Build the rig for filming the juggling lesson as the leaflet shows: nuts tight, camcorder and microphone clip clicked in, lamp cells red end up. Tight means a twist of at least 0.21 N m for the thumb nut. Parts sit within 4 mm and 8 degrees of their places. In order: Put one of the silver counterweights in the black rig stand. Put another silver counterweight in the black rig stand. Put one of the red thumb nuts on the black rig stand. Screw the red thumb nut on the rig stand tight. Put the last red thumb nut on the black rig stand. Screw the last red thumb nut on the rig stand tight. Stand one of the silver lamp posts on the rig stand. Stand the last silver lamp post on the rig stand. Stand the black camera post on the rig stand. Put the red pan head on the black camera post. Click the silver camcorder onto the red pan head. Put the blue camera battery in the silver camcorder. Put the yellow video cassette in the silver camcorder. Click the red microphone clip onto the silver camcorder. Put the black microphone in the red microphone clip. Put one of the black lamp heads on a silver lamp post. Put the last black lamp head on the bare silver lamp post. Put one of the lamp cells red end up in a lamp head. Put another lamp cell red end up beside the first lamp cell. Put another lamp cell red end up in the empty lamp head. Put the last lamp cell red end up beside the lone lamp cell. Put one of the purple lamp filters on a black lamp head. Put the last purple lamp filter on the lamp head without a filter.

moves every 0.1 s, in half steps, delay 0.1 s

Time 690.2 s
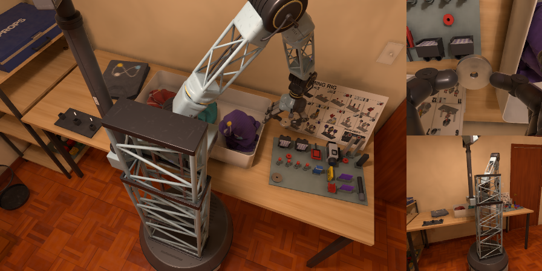C553 R598743461500600500407500537041t500466658i530596676m500531661r470595676e545580419

R424496585500518500500
R421494582502518501500
R417494576502518501500
R415498570501518503500
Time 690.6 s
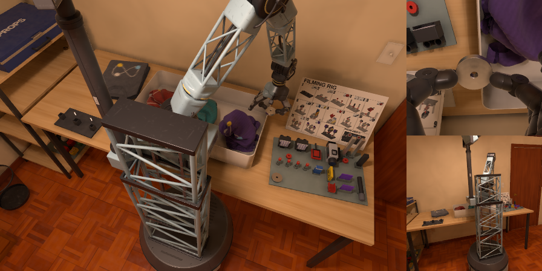C553 R583743479501600500413501549041t500466658i530596676m500531661r470595676e538578431

R410498568500518500500i500499500m500485493r500499501
R407498564500520500500
R404500561500518500500
R405502559502518501500
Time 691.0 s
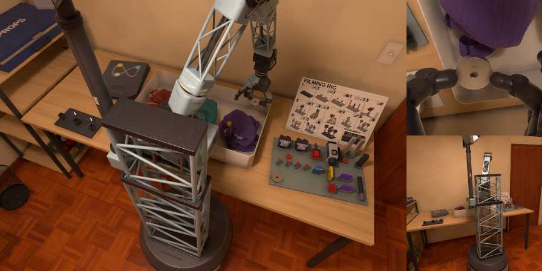C553 R564742493501600499421501561041t500466658i530594676m500531661r470595676e529576441

R406504557501518503500
R403504554501520503500
R402502553502518501500
R403498549500518500500
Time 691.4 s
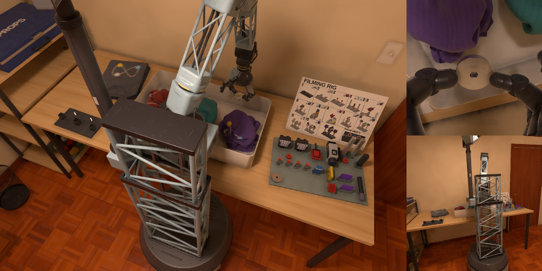C553 R545743505500600500430500571041t500466658i530594676m500531661r470595677e521575450

R419498539500514500500
R443500526501510503500
R472500513
hold
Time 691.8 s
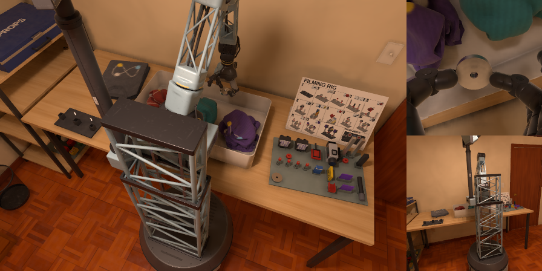C553 R528743513501600500438501578041t500466658i530594676m500531661r470595677e512575456

R500498500500500500500
hold
hold
R480498508500504500500
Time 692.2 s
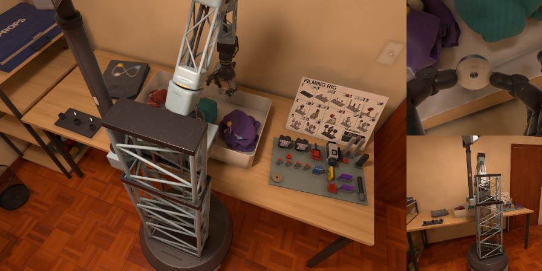C553 R527743514500600500439500579041t500466658i530594676m500530661r470595677e512575457

R459498520500508500500
R429498533500512500500
R409498536500516500500
R398498538500518500500
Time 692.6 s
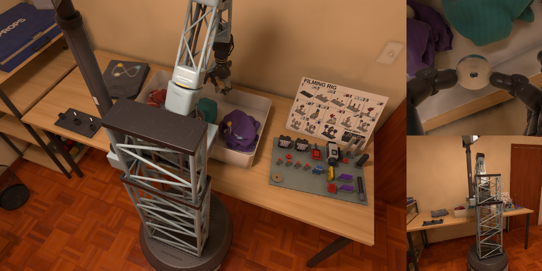C553 R520743517500600500443500582041t500466658i530594676m500530661r470594677e508575459

R394500536500518500500
R393500533502518501500
R394500531502518501500
R391500528502518501500
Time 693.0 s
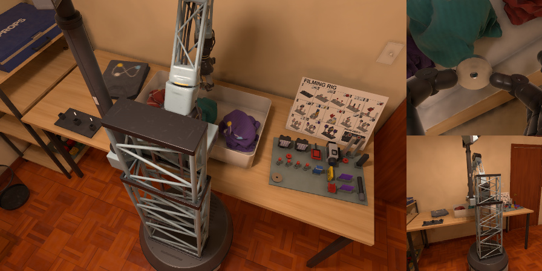C553 R498743525500600500454500589041t500466658i530594676m500530661r470594677e496575465

R387502528499520502500
R388502526499520502500
R389500523500518500500
R391500519502518501500
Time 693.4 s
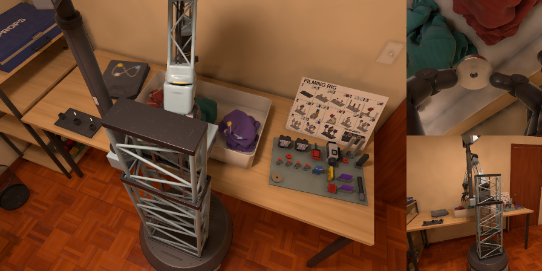C553 R475744531500600500467501594041t500466658i530594676m500530661r470594677e484576471

R390502516502518501500
R389500514502518501500
R387500508499518502500
R387500499499518502500
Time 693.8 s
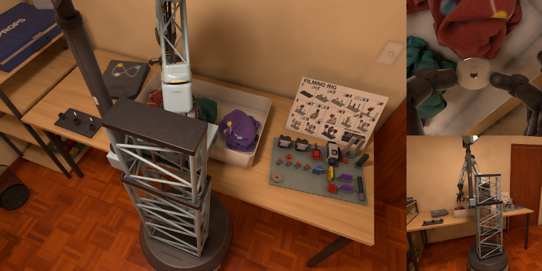C553 R453744535501600500480500598041t500466658i530594676m500530661r470594677e471578474

R390504494500518500500
R388502489502518501500
R387500486502518501500
R391498483502518501500
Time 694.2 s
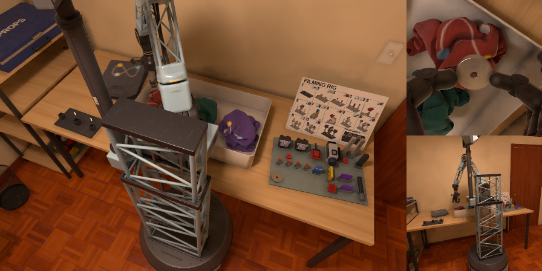C553 R430745534501600500493500600041t500466658i530594676m500530660r470594677e458581475

R392496480499518502500
R392492475501520503500
R390492474502520501500
R387496472500518500500
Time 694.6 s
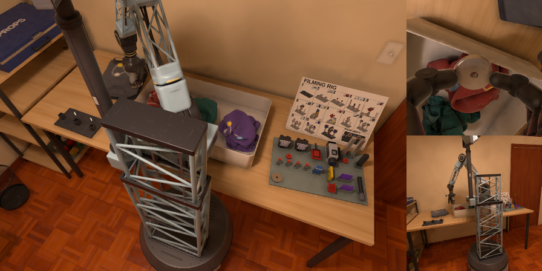C553 R407744530500600500507500600041t500466658i530594676m500530660r470595677e445582473

R386504474500518500500
R392508475499518502500
R397508471501518503500
R398510471502518501500
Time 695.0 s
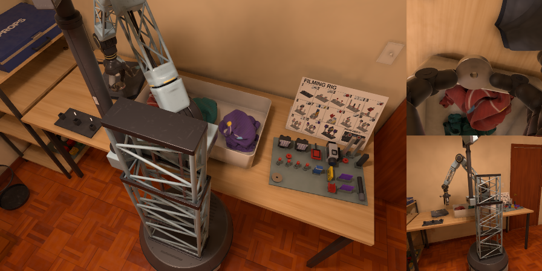C553 R384745525501600500521500598041t500466658i530594676m500530660r470594677e432586470

R398514473502518501500
R401520475500512500500
R408522474
R422522474
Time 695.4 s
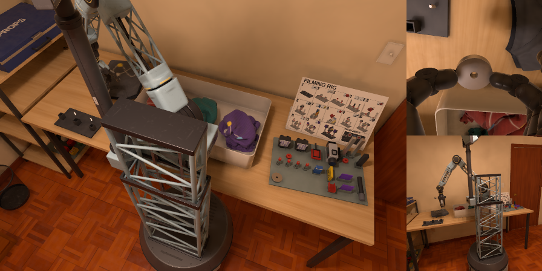C553 R363748519501600500532500595041t500466658i530594676m500530660r470595677e418592467

R436518476501500503500
R455514483
R470508492
R485504495
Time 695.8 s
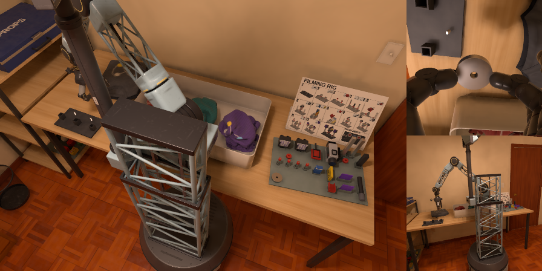C553 R349752515500600500533500594041t500466658i530594676m500530660r470595677e409598466

hold
hold
hold
hold
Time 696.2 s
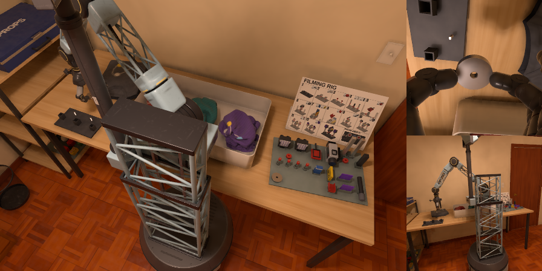C553 R347753514500600500533500595041t500466658i530594676m500530660r470595677e408598466

hold
R500504496
R500512491500502500500
R499522484
R497530479500502500500
